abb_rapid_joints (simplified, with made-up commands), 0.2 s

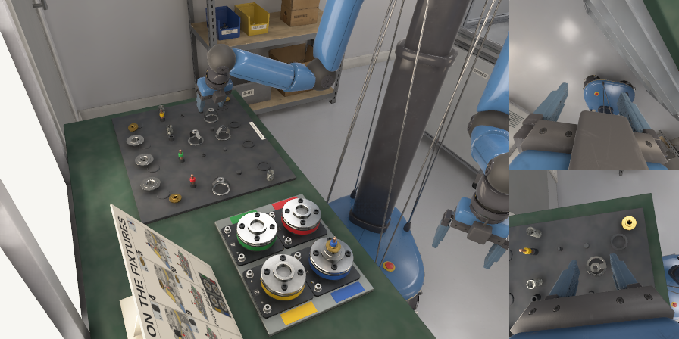R joints 41 3 111 -29 -107 -108, 297 -539 64, -25 -40 -88, -84 54 0, 58. L joints 4 9 105 0 -114 -4, 477 240 46, 0 0 -100, 0 -100 0, 94. Torso joints 725. Base. Camera 1133 81 704, -66 -36 -66, -49 87 2
T_ROB_R: MoveAbsJ [40.5,2.7,110.7,-29.2,-106.9,-108.0], v10, fine, tool0;
T_ROB_R: g_MoveTo 57.7;
T_ROB_L: MoveAbsJ [3.6,8.7,105.0,0.0,-113.7,-3.6], v10, fine, tool0;
T_ROB_L: g_MoveTo 94.0;
Set_torso [724.8];
Set_base [0.0,0.0,0.0];

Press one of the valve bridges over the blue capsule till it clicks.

T_ROB_R: MoveAbsJ [40.5,2.0,108.3,-28.8,-104.2,-106.5], v100, fine, tool0;
